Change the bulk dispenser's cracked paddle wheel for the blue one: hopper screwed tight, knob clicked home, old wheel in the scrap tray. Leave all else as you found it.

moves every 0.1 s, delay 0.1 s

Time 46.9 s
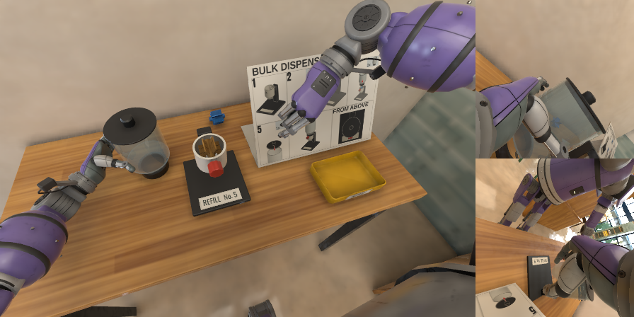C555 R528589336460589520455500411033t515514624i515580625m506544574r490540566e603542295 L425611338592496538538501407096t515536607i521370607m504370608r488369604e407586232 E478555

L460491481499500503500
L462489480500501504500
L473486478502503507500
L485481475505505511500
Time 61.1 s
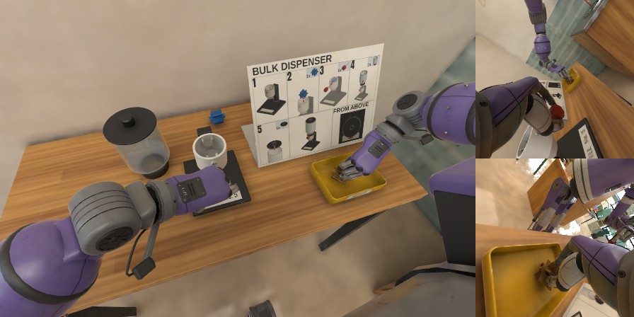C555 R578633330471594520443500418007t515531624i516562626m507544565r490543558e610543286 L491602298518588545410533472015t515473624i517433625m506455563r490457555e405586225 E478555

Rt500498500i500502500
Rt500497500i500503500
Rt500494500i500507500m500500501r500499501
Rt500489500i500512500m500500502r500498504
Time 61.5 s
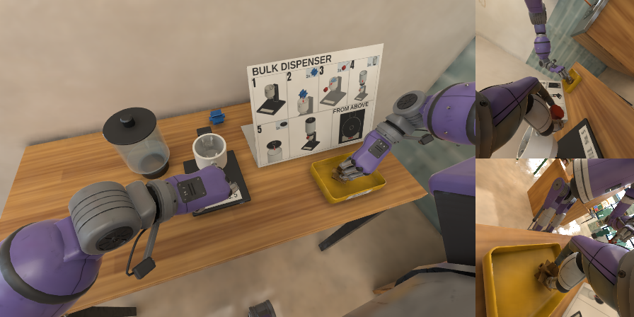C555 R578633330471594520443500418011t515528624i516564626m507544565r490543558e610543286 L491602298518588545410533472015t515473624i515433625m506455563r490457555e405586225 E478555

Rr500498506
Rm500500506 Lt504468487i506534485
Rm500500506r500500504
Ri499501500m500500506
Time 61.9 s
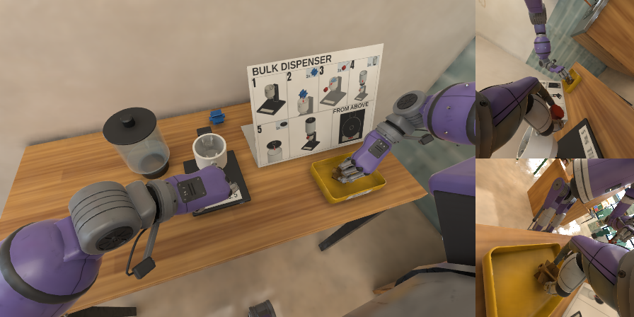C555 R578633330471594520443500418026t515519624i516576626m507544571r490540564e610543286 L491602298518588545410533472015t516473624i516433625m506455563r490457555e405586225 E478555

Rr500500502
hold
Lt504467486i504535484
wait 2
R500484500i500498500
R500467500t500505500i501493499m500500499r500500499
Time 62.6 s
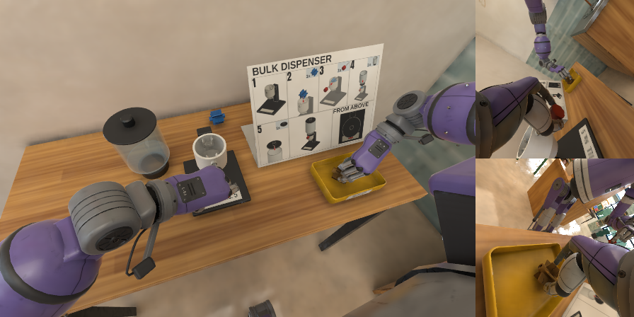C555 R578633330471594520443500418027t515518624i515576626m507544574r490540566e610543286 L490602298518588545410533472014t516473624i517433625m506455563r490457555e405586225 E478555

R498460500500501500500t500501501i500497500m500500501r500499500
R493463500500503500500t500503500i500497499m500499500r500499500
R479469503500509499500t499500500i500501500m500500501r500500501
R464474505499516497500i500501500
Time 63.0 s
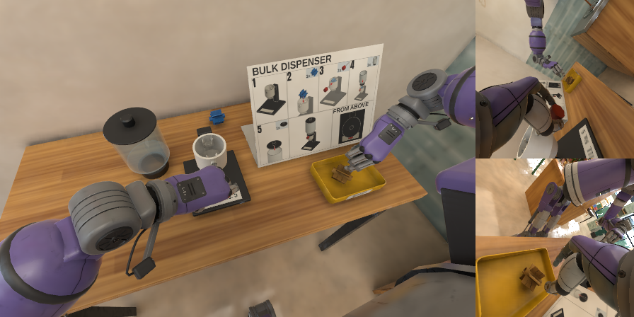C555 R575616330473594522440501420022t515521624i515572625m507544574r490540566e615533281 L491602298518588545410533472014t516473624i517433625m506455563r490457555e405586225 E478555

R452477506499521496500
R449479507499523496500 Lt505467486
R447480508499524496500
R447481509499524496500
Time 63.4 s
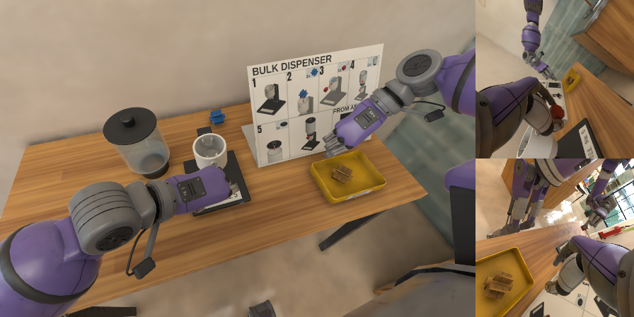C555 R558607333485595526421504439023t515521624i515573625m507544574r490540566e615531280 L491602298518588545410533472014t516473624i517433625m506455563r490457555e405586225 E478555

R447483511499525496500
R447485514499527495500
R448488518499528495500e477518531
R450490520500529495500
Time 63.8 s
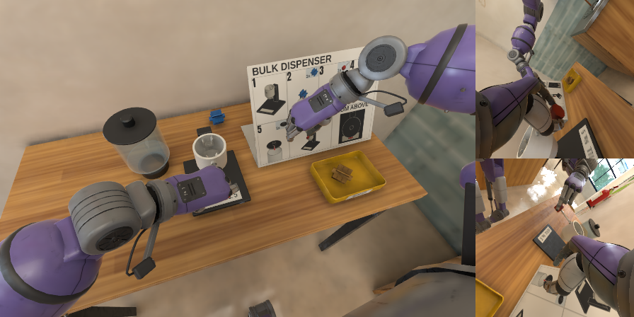C555 R533599339505596527403512478023t515521624i515573625m507544574r490540566e608538291 L491602298518588545410533472014t517473624i517433625m506455563r490457555e405586225 E478555

R451492522500529496500
R452495525500529497500t501500500
R454498529500530500500
R457503532500529502500
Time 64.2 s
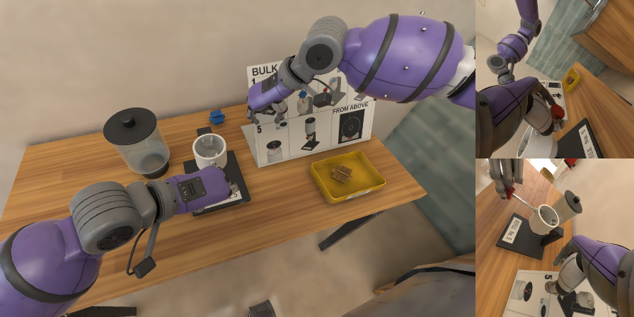C555 R512596349521596520404517520023t515521624i515573625m507544574r490540566e590547306 L490603298518588545410533472014t517473624i517433625m506455563r490457555e405586225 E478555

R460507535501528504500
R463510537502529505500
R467513540502528506500e455512515
R470517543502528506500e454511512
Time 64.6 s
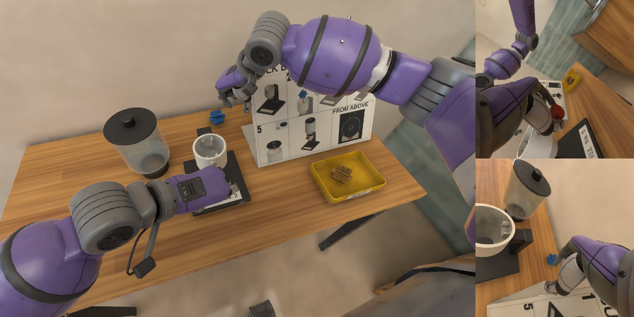C555 R494599364521597512420510560023t515521624i515573625m507544574r490540566e570553315 L490603298518588545410532472014t517473624i517433625m506455563r490457555e405586225 E478555

R475521543502527506500e454512508
R478526545502527506500e450512506
R481526546502526505500
R483525542502524505500
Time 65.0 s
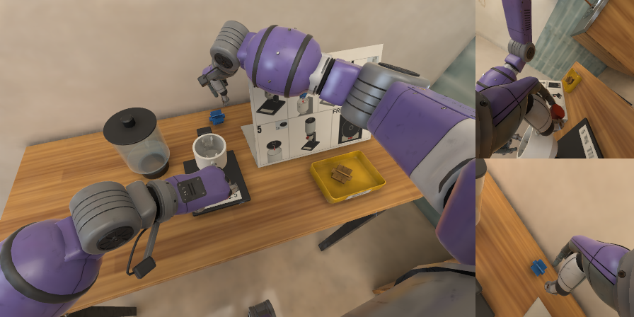C555 R483608383516599506449503586023t515521624i515573625m507544574r490540566e547557318 L490603298518588545410532472014t517473624i517433625m506455563r490457555e405586225 E478555

R490521526502515503500
R498517509501506500500
R502513501
R502508500
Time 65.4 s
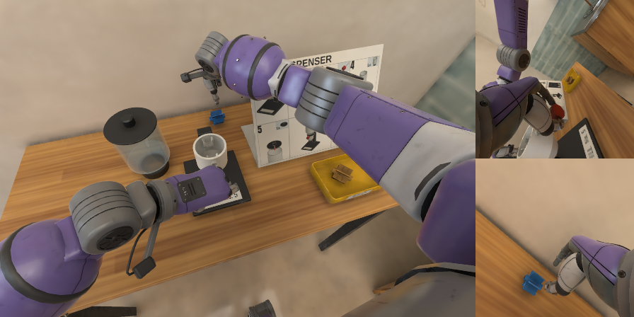C555 R479615392513599504466501594023t515521624i515573625m507544574r490540566e536558317 L490603298518588545410533472014t517473624i517433625m506455563r490457555e405586225 E478555

R501505500
hold
hold
hold
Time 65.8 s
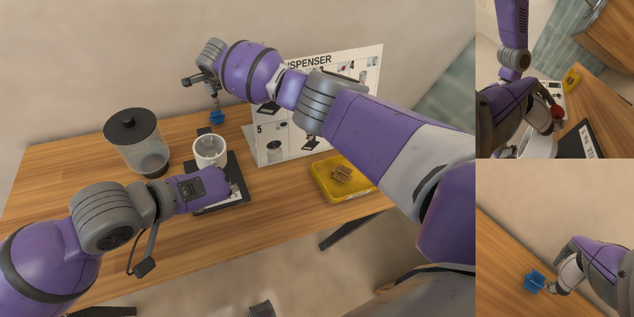C555 R479617392513599504466500594023t515521624i515573625m507544574r490540566e536559317 L490603298518588545410533472014t517473624i517433625m506455563r490457555e405586225 E478555

R501510500500499500500
R501520499500498500500
R500524499500498500500 Lt505467486
R500524499500498500500
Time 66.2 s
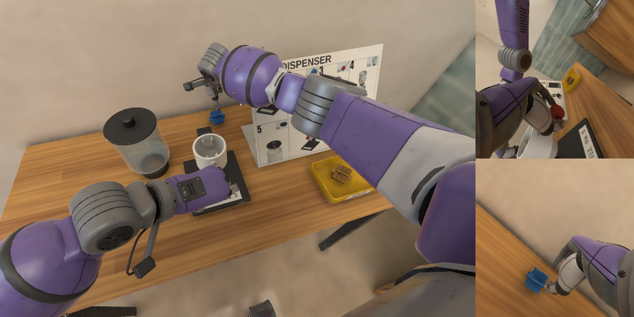C555 R479623392513599504465500594023t515521624i515573625m507544574r490540566e534561315 L490603298518588545410533472014t517473624i517433625m506455563r490457555e405586225 E478555

R500520499
R500517499
R500515500
R500515500
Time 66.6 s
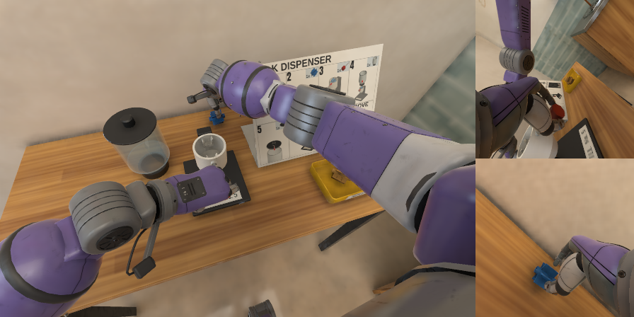C555 R479631392513599505464501593023t515521624i515573625m507544574r490540566e531564313 L490603298518588545410533472014t517473624i517433625m506455563r490457555e405586225 E478555

R499509500
hold
hold
R500500500t500502500i500498500
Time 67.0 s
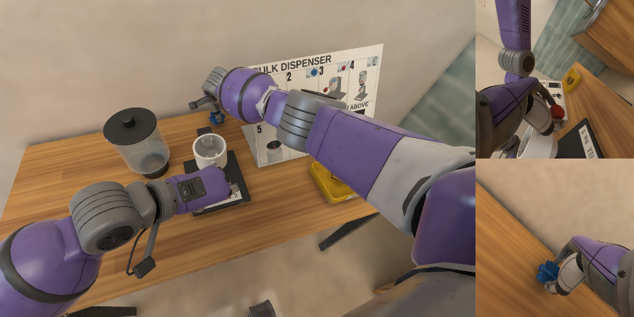C555 R479634392513599505464500593023t515521624i515573625m507544574r490540566e529564313 L490603298518588545410533472014t517473624i517433625m506455563r490457555e405586225 E478555

Rt500508500i500492500
Rt500511500i500489500
Rt499511500i500488500
Rt500501500i500498500
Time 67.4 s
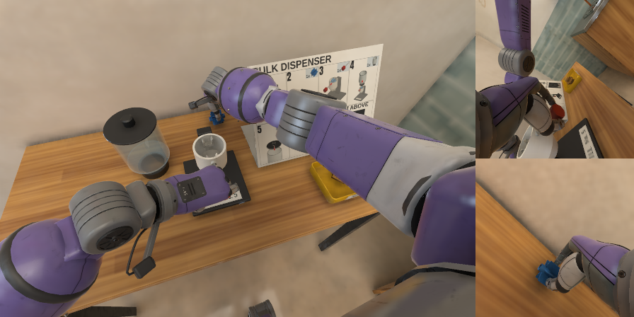C555 R479634392513599505464500593008t515530624i515563626m507544574r490540566e529564313 L490603298518588545410533472014t517473624i517433625m506455563r490457555e405586225 E478555

Rt500505498i501494498m500500498r500500498
Rt501509497i502490496m500500497r500500497
Rt501512497i502488496
Rm500500497r500500497
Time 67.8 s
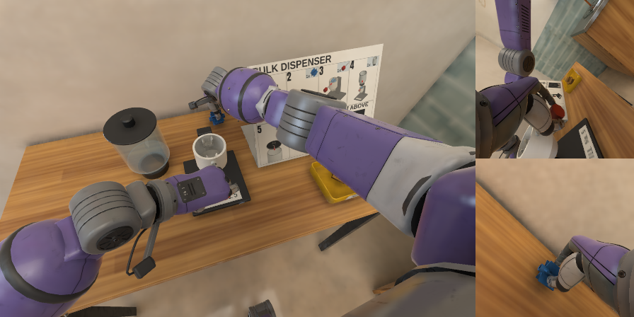C555 R479634392513599505464500593006t515532623i516561625m507544572r490540564e529564313 L490603298518588545410533472014t517473624i517433625m506455563r490457555e405586225 E478555

Rm500500497r500500497
R500498500m500500497
R500490500m500500497r500500497
R500480500
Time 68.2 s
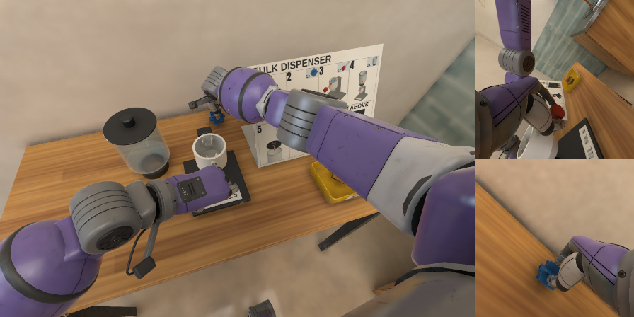C555 R479633392513599505464500593005t515533624i516561625m507544568r490540561e530564313 L490603298518588545410533472014t517473624i517433625m506455563r490457555e405586225 E478555

R500468500m500500497r500501497
R500461500e518486510
R500473500m500500497r500501498e512488507
hold
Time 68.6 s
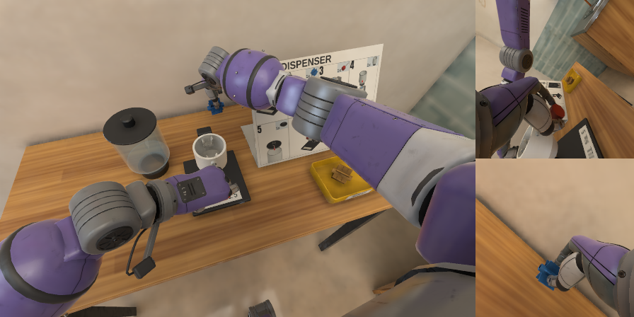C555 R479619392513599505464500593005t515533624i516561625m507544565r490541558e537560316 L490602298518588545410533472014t517473624i517433625m506455563r490457555e405586225 E478555

R500500500m500501497r500501498
hold
hold
hold
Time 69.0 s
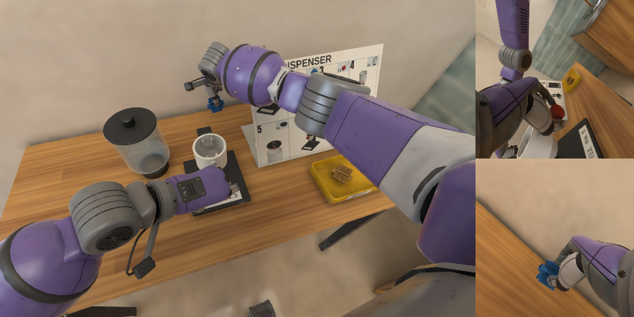C555 R479619392513599505464500593005t515533624i516561625m507545563r490542556e537560316 L491602298518588545410533472014t517473624i517433625m506455563r490457555e405586225 E478555

R497482486501488500500
R495463472502477500500
R496456464503473500500
R496459463502472500500
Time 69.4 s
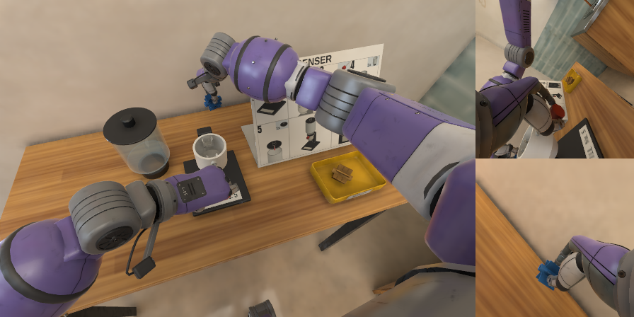C555 R477606382511599512440497580005t515533624i516561625m507545562r490542556e551558317 L490602298518588545410533472014t517473624i517433626m506455563r490457555e405586225 E478555

R497463464501472500500
R497464463502471500500e530484500
R499468461501471500500e526484500
R500469459500471500500e524485499
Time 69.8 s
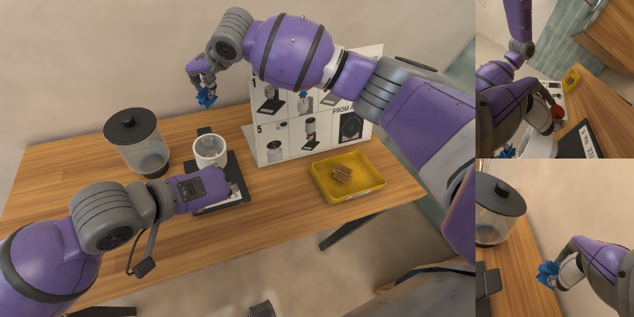C555 R476591367505598519413495548005t515533624i516561625m507545562r490542556e564552317 L491602298518588545410533472014t517473624i517433626m506455563r490457555e405586225 E478555

R502474456499471499500
R503477453497472498500
R506483449496471498500
R508488448495471498500
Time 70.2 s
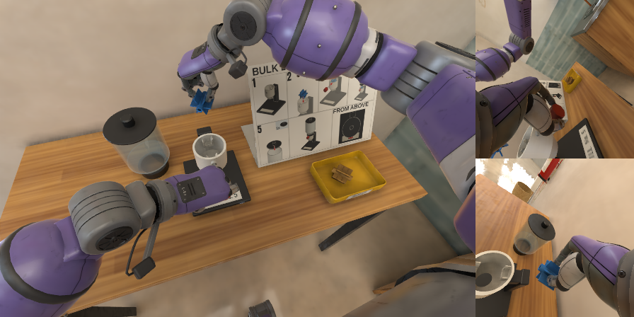C555 R478581346499598518400498507005t515533624i516561625m507545562r490542556e572548316 L491602298518588545410533472014t517473624i517433626m506455563r490457555e405586225 E478555

R509495447494471498500
R509500451495474498500
R507511469497484498500
R502519488498493499500
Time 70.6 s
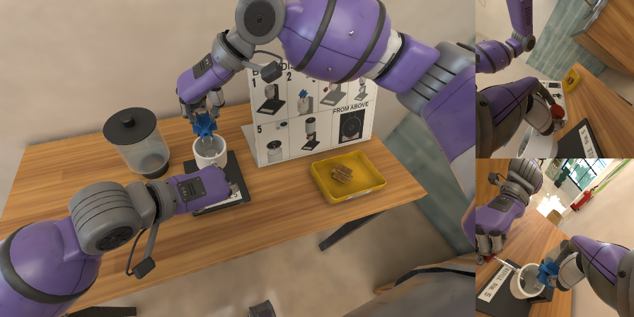C555 R482582327497599512404500473005t515533624i516561625m507545562r490542556e576549314 L491602298518588545410533472014t517473624i517433626m506455563r490457555e405586225 E478555

R500519498
R500513500
R500507500
hold
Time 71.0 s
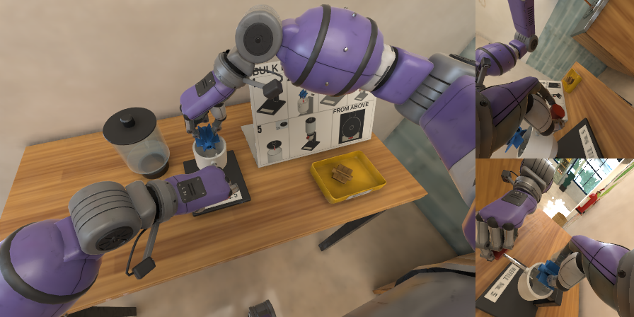C555 R482588326497599511404500471005t515533624i516561625m507545562r490542556e576551313 L491602298518588545410533472014t517473624i517433626m506455563r490457555e405586225 E478555

R500501500
hold
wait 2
R500502501
R501503502
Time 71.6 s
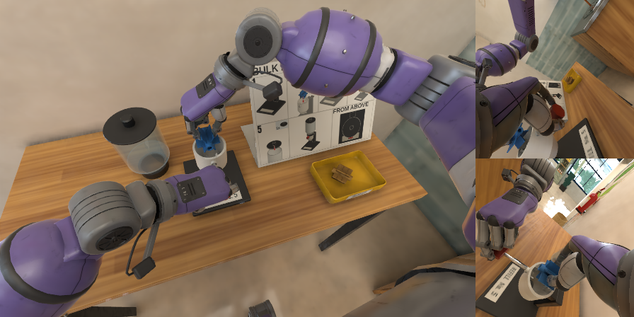C555 R482588327497599511404500471005t515533624i516561625m507545562r490542556e576551313 L491602298518588545410533472014t517473624i517433626m506455563r490457555e405586225 E478555

R501503501e502497500
R501503500
hold
R500502500
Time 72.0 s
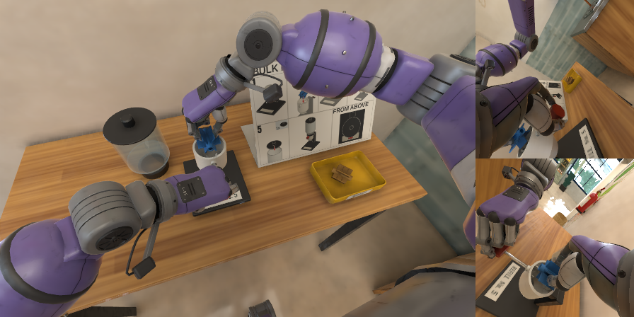C555 R482590327497599511404500471005t515533624i516561625m507545562r490542556e576551313 L491602298518588545410533472014t517473624i517433626m506455563r490457555e405586225 E478555

hold
hold
hold
R500502500
R501504500
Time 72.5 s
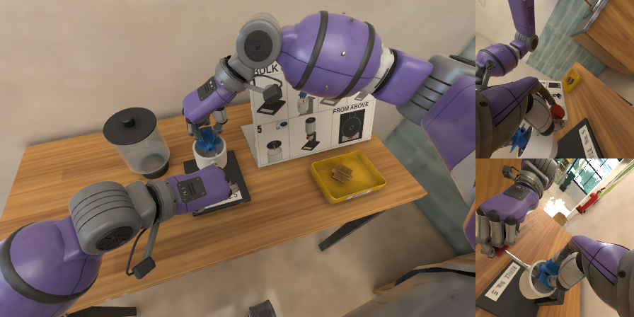C555 R482590327497599511404500471005t515533624i516561625m507545562r490542556e576551313 L491602298518588545410533472014t517473624i517433626m506455563r490457555e405586225 E478555

R501506500
R500506500
R500506500
R500506500
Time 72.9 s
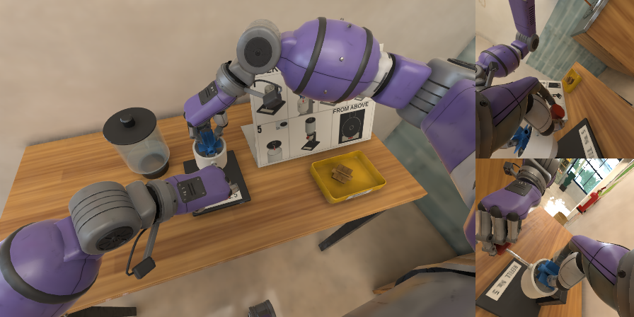C555 R482593327497599510404500471005t515533624i516561625m507545562r490542556e577552313 L491602298518588545410533472014t517473624i517433626m506455563r490457555e405586225 E478555

R500504500
hold
hold
R500507500
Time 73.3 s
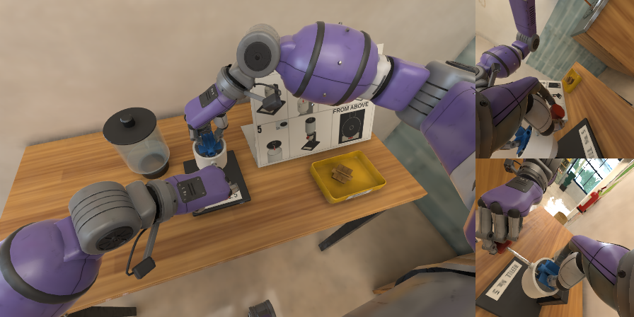C555 R482594327497599511404500471005t515533624i516561625m507545562r490542556e577553312 L491602298518588545410533472014t517473624i517433626m506455563r490457555e405586225 E478555

R500512500
R500511500
R500508500
hold
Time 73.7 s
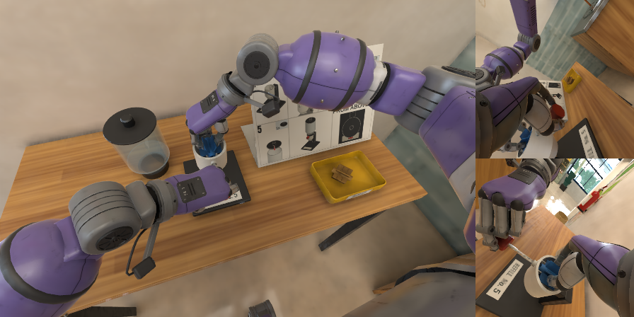C555 R482598327497599510404500471005t515533624i516561625m507545562r490542556e577555312 L491602298518588545410533472014t517473624i517433626m506455563r490457555e405586225 E478555

hold
hold
Rt501505499i501495499
Rt501500500i500499500
Rt500499500i500501500
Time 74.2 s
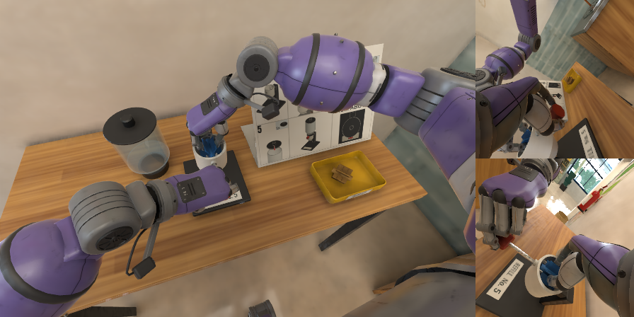C555 R482599327497599510404500471006t515533624i516562625m507545562r490542556e577555312 L491602298518588545410533472014t517473624i517433626m506455563r490457555e405586225 E478555

Rt500498500i500501500
Rt500498500i500502500
Rt500497500i500503500
Rt500492500i500508500m500499504r500499504
Rt499491500i499510500m500498507r500498506
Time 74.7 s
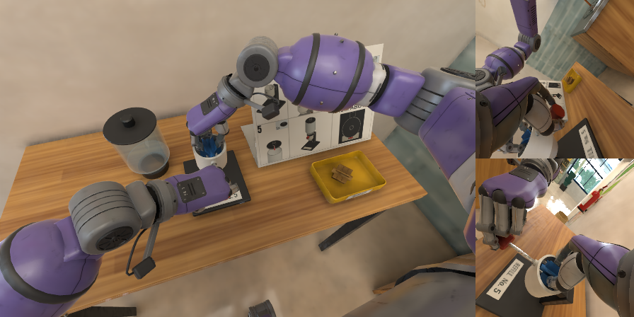C555 R482599327497599510404500471010t515530624i516564625m507545563r490542556e577555312 L491602298518588545410533472014t517473624i517433626m506455563r490457555e405586225 E478555

Rt499494500i499506500m499499508r500498506
Rm499499507r500499506
R500497500t500498501
R500490500m500500502r500500503
